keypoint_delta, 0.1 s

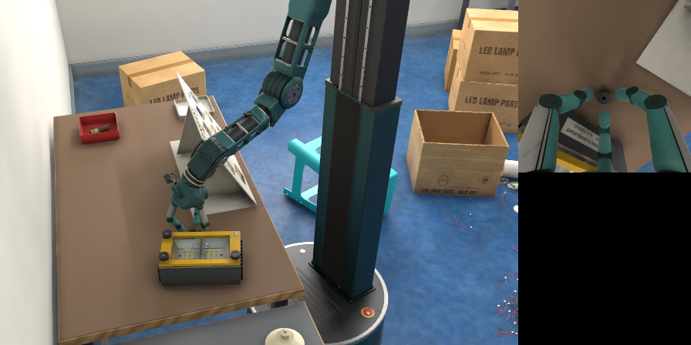R -182 1085 1251, 1 100 0, 97 -1 26, 40, tips 0 -28 152, 24 14 152, -24 14 152. Base. Camera 1117, 0 58 81, 100 0 0

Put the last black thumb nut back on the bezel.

R500515500504500502496501499t500500500i500501500m500500500
